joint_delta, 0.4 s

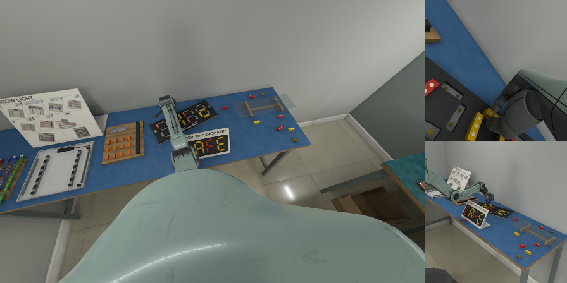R joints -6 37 61 -4 -60 -10, 824 78 37, 6 -17 -98, 97 24 2, 2, tips 20 40 149, 22 69 151, 8 53 81, -13 50 71. Torso joints 635. Base. Camera 95 -18 799, 50 -14 -86, -26 -96 0

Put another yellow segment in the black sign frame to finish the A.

R500500500500500500503t500498500i500501500m500500501r500500500
